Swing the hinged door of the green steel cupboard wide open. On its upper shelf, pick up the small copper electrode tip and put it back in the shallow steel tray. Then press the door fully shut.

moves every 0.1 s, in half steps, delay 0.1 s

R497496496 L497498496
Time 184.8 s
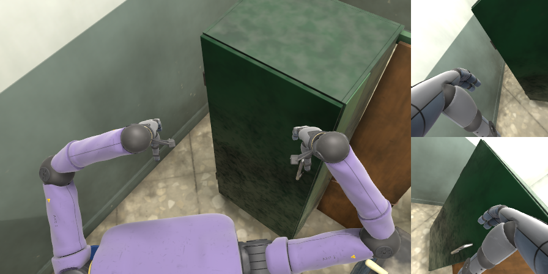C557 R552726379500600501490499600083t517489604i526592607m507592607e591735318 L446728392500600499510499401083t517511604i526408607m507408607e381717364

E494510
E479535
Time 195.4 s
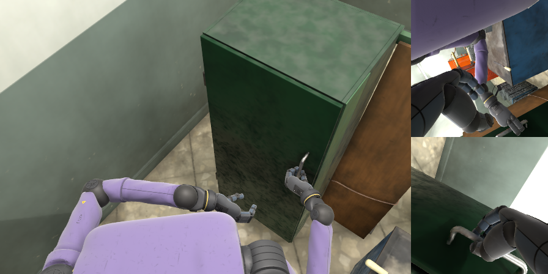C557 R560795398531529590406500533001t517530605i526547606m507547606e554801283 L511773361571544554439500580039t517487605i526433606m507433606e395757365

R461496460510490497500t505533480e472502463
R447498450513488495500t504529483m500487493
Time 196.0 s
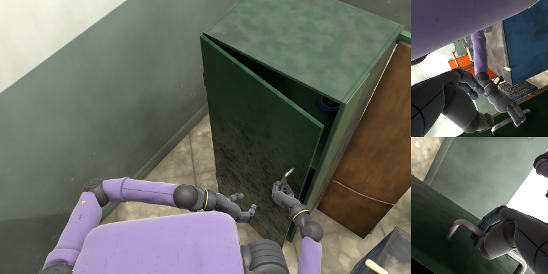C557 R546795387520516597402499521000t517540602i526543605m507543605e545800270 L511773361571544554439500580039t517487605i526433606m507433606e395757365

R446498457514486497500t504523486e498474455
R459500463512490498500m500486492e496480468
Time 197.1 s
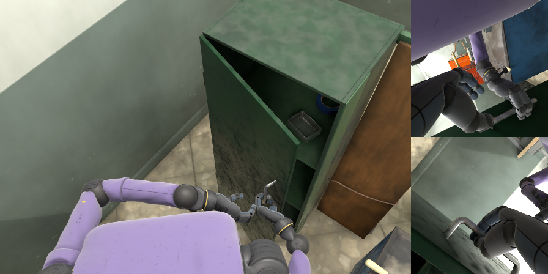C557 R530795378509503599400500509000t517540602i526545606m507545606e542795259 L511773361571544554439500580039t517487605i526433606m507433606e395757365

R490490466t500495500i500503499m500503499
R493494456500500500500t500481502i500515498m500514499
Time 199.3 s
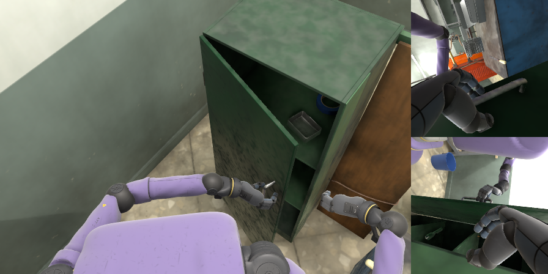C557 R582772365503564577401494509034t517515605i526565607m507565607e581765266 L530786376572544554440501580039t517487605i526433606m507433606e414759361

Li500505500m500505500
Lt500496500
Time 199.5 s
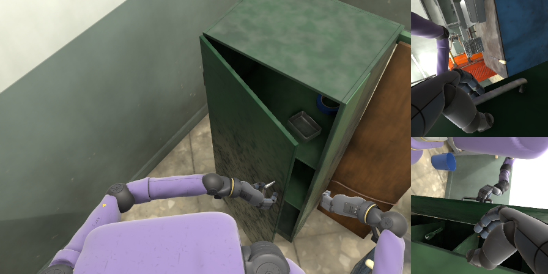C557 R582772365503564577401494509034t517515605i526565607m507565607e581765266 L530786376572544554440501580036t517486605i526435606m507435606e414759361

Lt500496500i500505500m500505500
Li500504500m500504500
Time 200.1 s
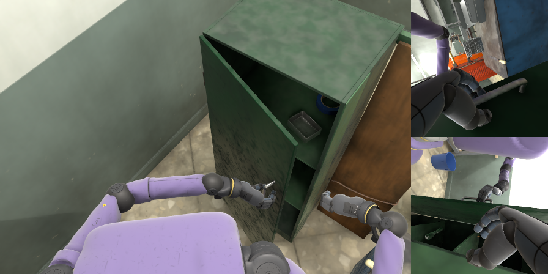C557 R582772365503564577401494509034t517515605i526565607m507565607e581765266 L530786376572544554440501580020t517479605i526443606m507443606e414758361

Lt500496500i500504500m500504500
Lt500496500i500504500m500504500
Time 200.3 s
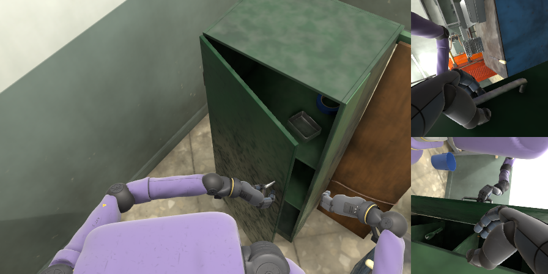C557 R582772365503564577401494509034t517515605i526565607m507565607e581765266 L530786376572544554440501580017t517477606i526445606m507445606e414758361

Lt500496500i500504500m500504500
Lt499496500i500504500m500504500
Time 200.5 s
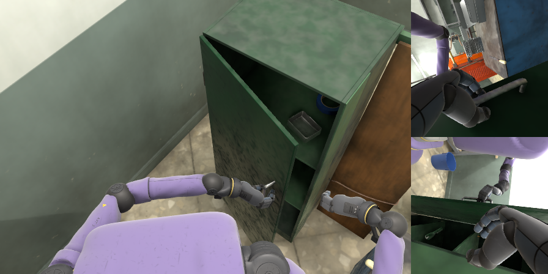C557 R582772365503564577401494509034t517515605i526565607m507565607e581765266 L530786376572544554440501580012t517475606i526447606m507447606e414758361

Lt499496500i500504500m500504500
Lt500496500i500504500m500504500
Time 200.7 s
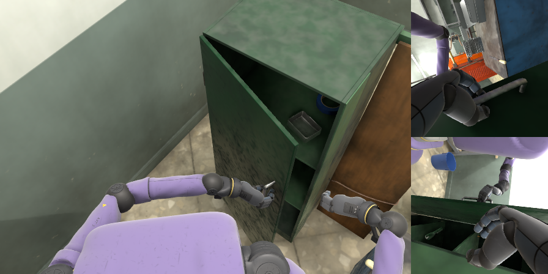C557 R582772365503564577401494509034t517515605i526565607m507565607e581765266 L530786376572544554440501580006t517472606i526451606m507451606e414758361

Lt500495500i500504500m500504500
Lt500495500i500504500m500504500
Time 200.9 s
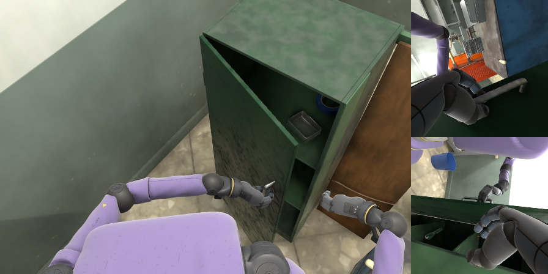C557 R582772365503564577401494509034t517515605i526565607m507565607e581765266 L530786376572544554440501580001t517470606i526453606m507453606e414758361

Lt500495500
L495496496t500497499i500501499m500500499
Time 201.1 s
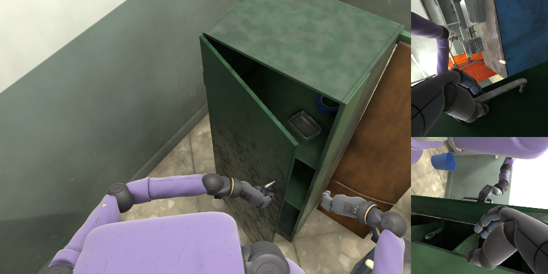C557 R582772365503564577401494509034t517515605i526565607m507565607e581765266 L530786376572544554440500580000t517468606i526455606m507455606e414758361

R494500501502502499500 L479496487501502502500t502486495i500508496m500503498
R491502505 L455498477501506502500t504474486i500516490m500508495
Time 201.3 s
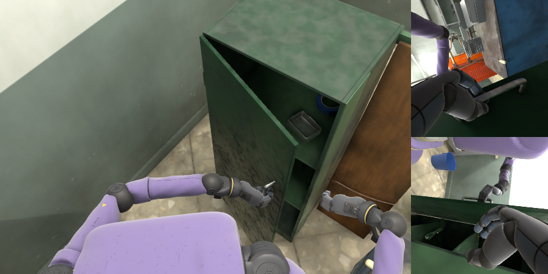C557 R581772365504564577401494509034t517515605i526565607m507565607e581766266 L528786376572545553440500580000t517466605i526455606m507455606e412758362

R486504508503504498500 L428498469499508503500t505466478i500522484m500512493
R482508513507504496500 L411498465498510501500t505469480
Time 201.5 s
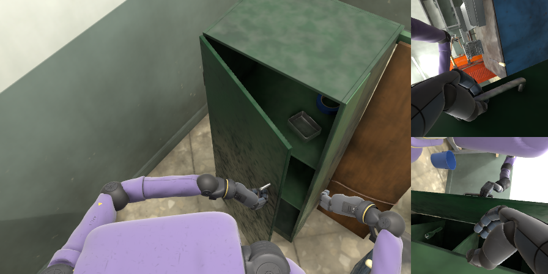C557 R581773366504563577401494510034t517515605i526565607m507565607e580766266 L523786374573545552442500581000t517463604i526457605m507457605e409758363

R478510517509504495500 L405496466499510503500t505471482i500521485e409498510
R474512519509506495500 L403496470499510503500e409496505
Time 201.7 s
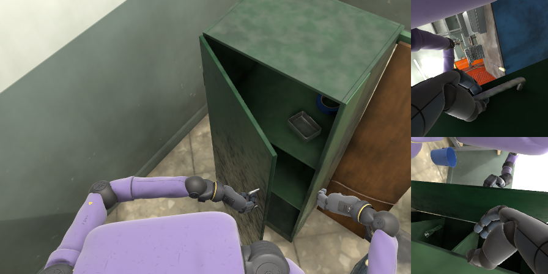C557 R578775368507561579401496512034t517515605i526565607m507565607e579768265 L511786370574546548445500584000t517462603i526458604m507458604e395759364

R472514523511508496500 L400496473499512503500e407500497
R467516528515510494500 L398496477499512503500
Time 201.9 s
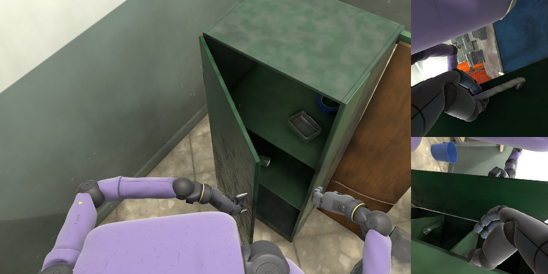C557 R576776370509558581401497514034t517515605i526565607m507565607e579768265 L504786368575547546448500585000t517462603i526458604m507458604e390758365

R462518535515510494500 L399496483499512503500
R458520540517512493500e498512508 L399498488500512504500
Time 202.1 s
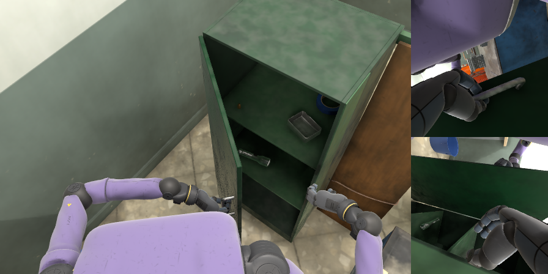C557 R572779375515552584402498519034t517515605i526565607m507565607e577772266 L490786366577548542452501588000t517462603i526458604m507458604e375760362

R454518544517514493500 L399498492500510504500
R451516548518518495500 L398498498499510503500
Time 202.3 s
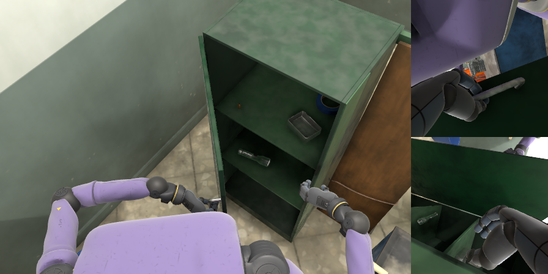C557 R567781380521547586403500524034t517515605i526565607m507565607e577772266 L480786366578549539455500589000t517462603i526458604m507458604e366761359

R448510550516518496500e502522533 L401498503499510503500e423506461
R447508553514518497500e486554549 L404498505499510503500e430498461
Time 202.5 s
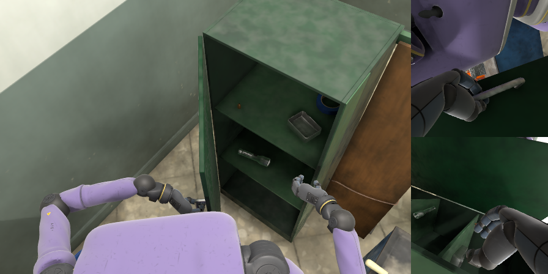C557 R563782384526542587404499529034t517515605i526565607m507565607e577773268 L472786366579549537458501591000t517462603i526458604m507458604e361763356

R448502554510518497500e469582568 L407498511499510503500
R448496559506520499500e457590586 L405498514500512504500
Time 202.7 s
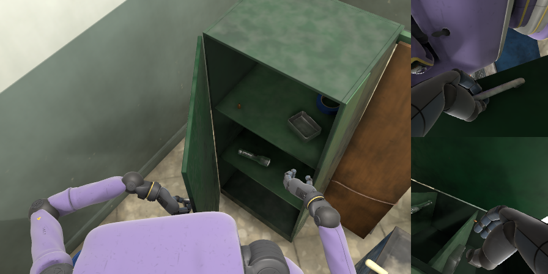C557 R556783392533538586407499536034t517515605i526565607m507565607e574783276 L460786368580551533462501592000t517462603i526458604m507458604e351762350

R447488564503524501500e459578603 L402498521500512504500
R445482565497524502500 L404498524499510503500
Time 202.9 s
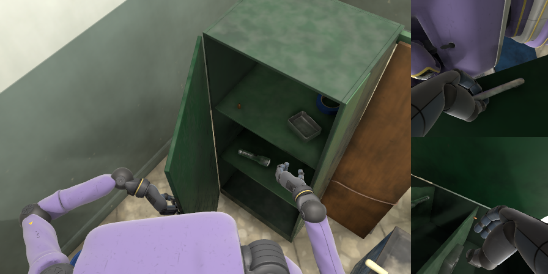C557 R552783397538537585409498542034t517515605i526565607m507565607e572788281 L452786369580552530465500594000t517462603i526458604m507458604e348762348

R443474566492524502500 L402498530499510503500
R445468565488524502500 L404498533500510504500
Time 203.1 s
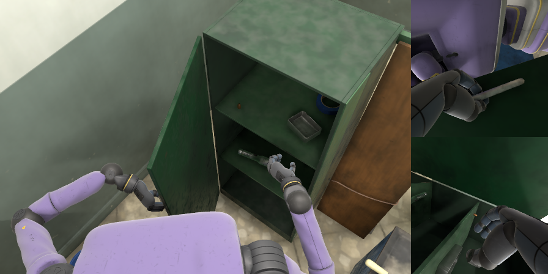C557 R545780406547540579414499552034t517515605i526565607m507565607e565798300 L440786374581552526469500595000t517462603i526458604m507458604e341761343

R446462563484524504500 L404496538500512504500e476482486
R448460559482522505500 L406496541499512503500m500509495e485480494
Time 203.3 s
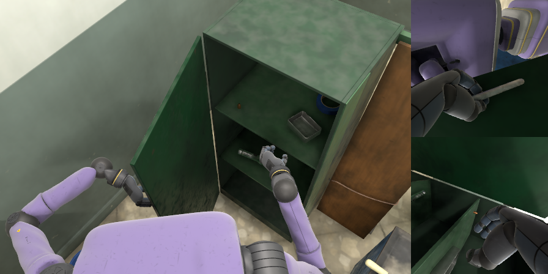C557 R541778411552543574418500558034t517515605i526565607m507565607e562799308 L433786377581553524472500596000t517462603i526459604m507459604e340761342

R451458555481518504500 L409498546499510503500e494482501
R455458550483516503500 L411496550500510504500
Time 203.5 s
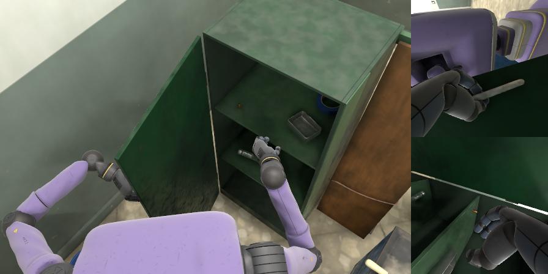C557 R536774417557549566423503564034t517515605i526565607m507565607e557799324 L423786382582554520476500597000t517462603i526459604m507459604e338758341

R460460543485514502500e445470606 L415496552500510504500
R463464537485512502500 L420496554500510504500
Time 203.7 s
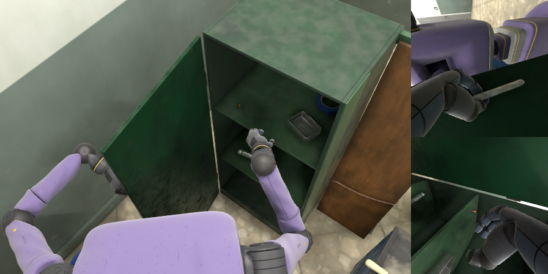C557 R531770424561554557428508569034t517515605i526565607m507565607e549795342 L413786389582555516480500598000t517462603i526459604m507459604e339756343

R470470528488510502500 L432496550500508504500
R478476522491508500500 L443496541499506503500
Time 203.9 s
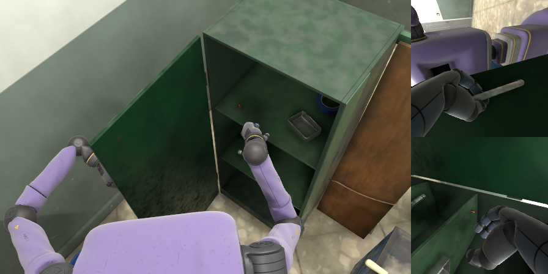C557 R528767427563558552431511572034t517515605i526565607m507565607e544791350 L406786395582556513484500599000t517462603i526459604m507459604e342755346

R478476522491506500500 L458496528501506502500
R473470526489508501500 L470496517t505471482
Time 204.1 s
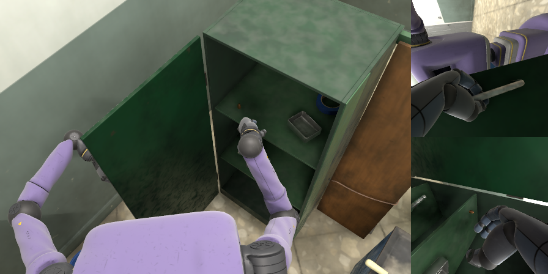C557 R525765429564559548433513573034t517515605i526565607m507565607e541789355 L402786399582556511486501599000t517462603i526459604m507459604e344754348

R474474524491508500500 L481496506
hold
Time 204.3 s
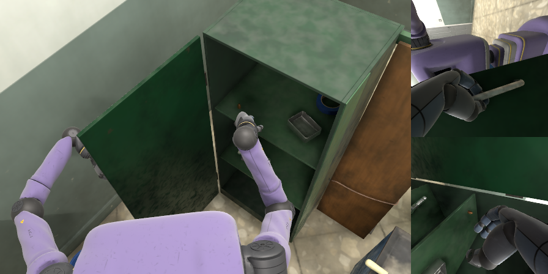C557 R523762432566561544435516575034t517515605i526565607m507565607e538785360 L400786400582557511487500599000t517462603i526459604m507459604e345754349

R497494499
hold
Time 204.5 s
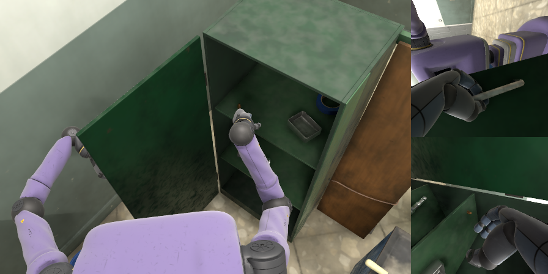C557 R522762433566561543436516575034t517515605i526565607m507565607e537784360 L400786400582557511487500599000t517462603i526459604m507459604e345754349

Rt500498500i500502500m500502500
R495504512499500507500
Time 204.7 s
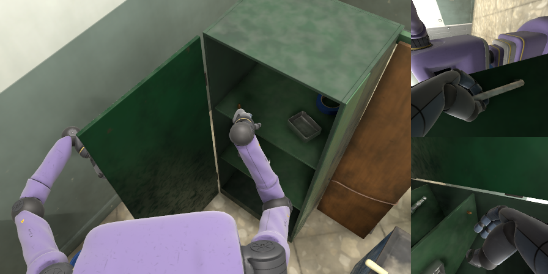C557 R522762433566561543436516575034t517515605i526565607m507565607e537784360 L400786400582557511487500599000t517462603i526459604m507459604e345754349

R489514538497502515500
R483526564494504526500
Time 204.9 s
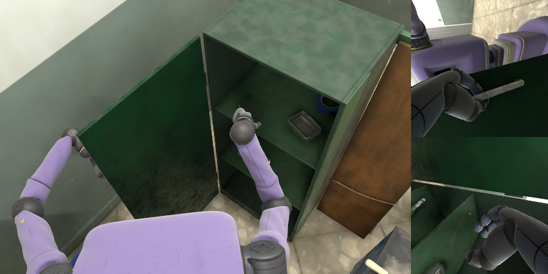C557 R521764437563565542435513575037t517514605i526567607m507567607e535784361 L400786400582557511487500599000t517462603i526459604m507459604e345754349

R477534582494504533500
R474538588493504536500
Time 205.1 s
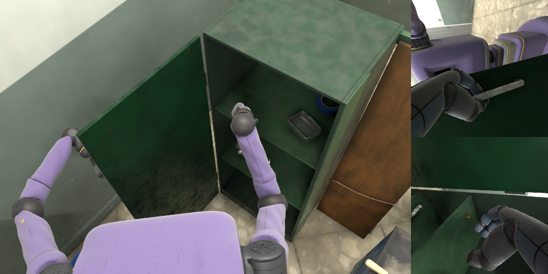C557 R519768446555574539435508576037t517514605i526567607m507567607e532782363 L400786400582557511487500599000t517462603i526459604m507459604e345754349

R473542591493504536500e478462531
R473542591495506535500e494452533
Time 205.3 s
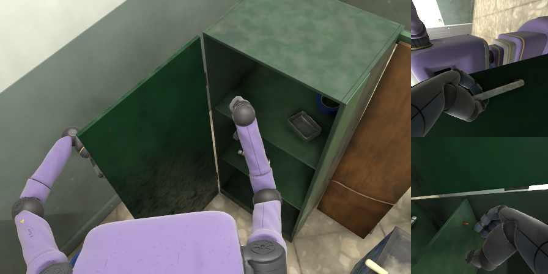C557 R517772453548580536436503577038t517514605i526567607m507567607e529781365 L400786400582557511487500599000t517462603i526459604m507459604e345754349

R477538586496506534500e494446533
R478536579496504534500e492440534
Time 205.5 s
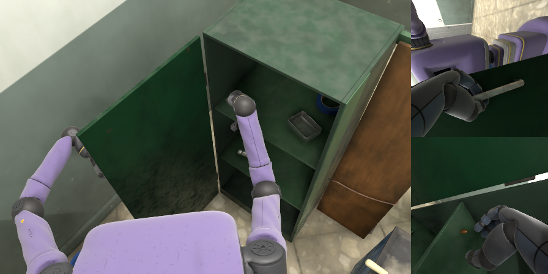C557 R513778465535588533438496579038t517514605i526567607m507567607e528773370 L400786400582557511487500599000t517462603i526459604m507459604e345754349

R480532571496504530500e485436534
R487522551498504522500e481446527
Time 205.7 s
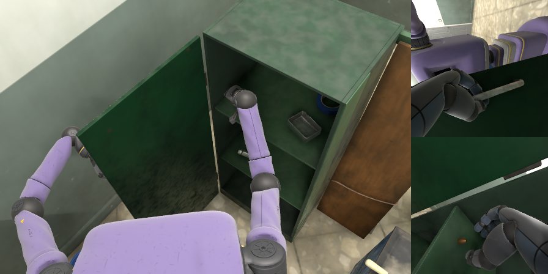C557 R511782473526592530440490580038t517514605i526567607m507567607e527766374 L400786400582557511486500599000t517462603i526459604m507459604e345754349

R492508523
hold
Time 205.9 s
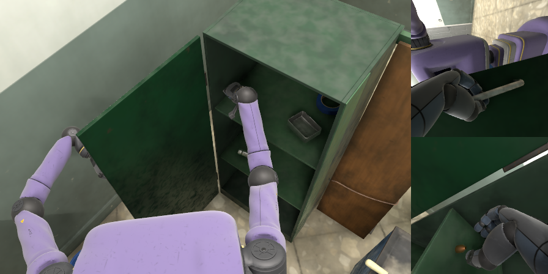C557 R510783477522593530442488580038t517514605i526567607m507567607e526763375 L400786400582557511487500599000t517462603i526459604m507459604e345754349

hold
hold
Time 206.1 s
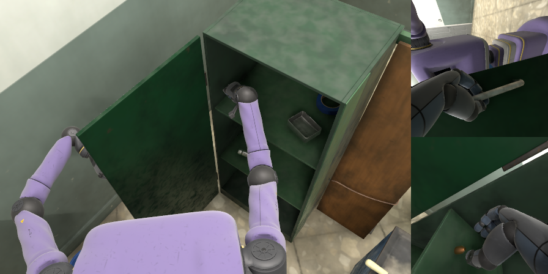C557 R510783476522593530442488580038t517514605i526567607m507567607e526763375 L400786400582557511487500599000t517462603i526459604m507459604e345754349

hold
R499496494
hold
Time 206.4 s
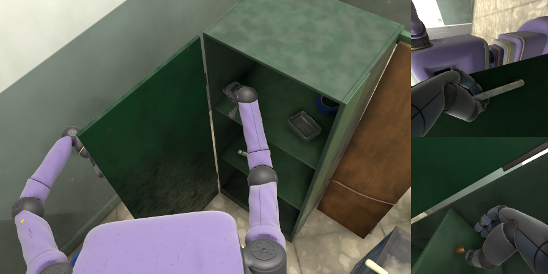C557 R510783476522593530442488580038t517514605i526567607m507567607e526763375 L400786400582557511487500599000t517462603i526459604m507459604e345754349

hold
R500494496
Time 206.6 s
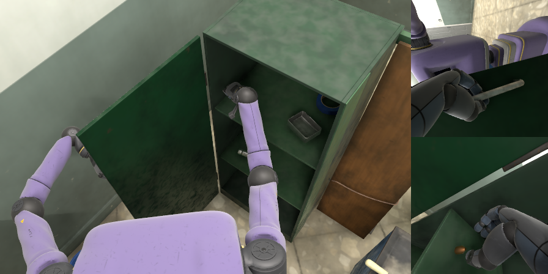C557 R510783476522593530442488580038t517514605i526567607m507567607e526764375 L400786400582557511487500599000t517462603i526459604m507459604e345754349

hold
hold
R507508501497504504500
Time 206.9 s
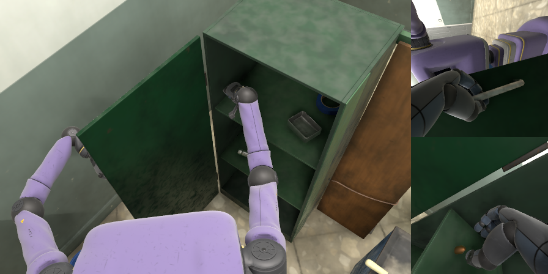C557 R510783476522593530442488580038t517514605i526567607m507567607e526764375 L400786400582557511487500599000t517462603i526459604m507459604e345754349

R515520506492508507500
R515530506494508506500
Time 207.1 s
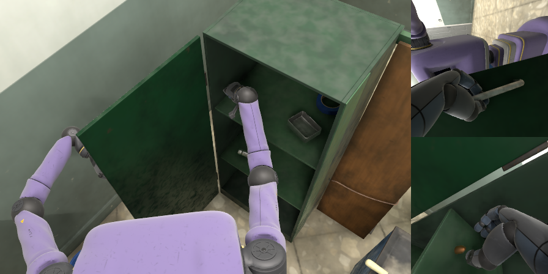C557 R511784477521593529443488581038t517514605i526567607m507567607e526763375 L400786400582557511487500599000t517462603i526459604m507459604e345754349

R508534502495506503500
R504534500
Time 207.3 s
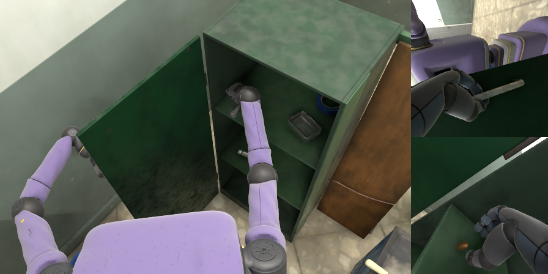C557 R513788478520594526445489583038t517514605i526567607m507567607e525761376 L400786400582557511487500599000t517462603i526459604m507459604e345754349

R499526498
R500522496
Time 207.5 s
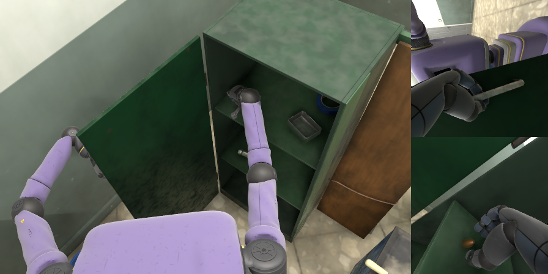C557 R514793478520595524447490584038t517514605i526567607m507567607e524761376 L400786400582557511487500599000t517462603i526459604m507459604e345754349

R499514494
R499506494
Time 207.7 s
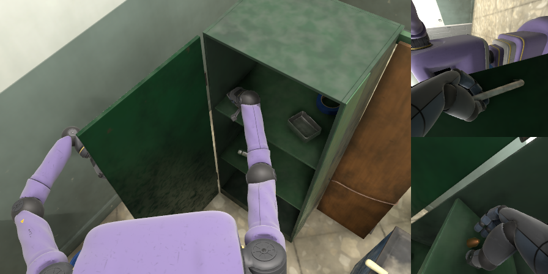C557 R513795479520595524447490584038t517514605i526567607m507567607e524761376 L400786400582557511487500599000t517462603i526459604m507459604e345754349

hold
Rt500500501
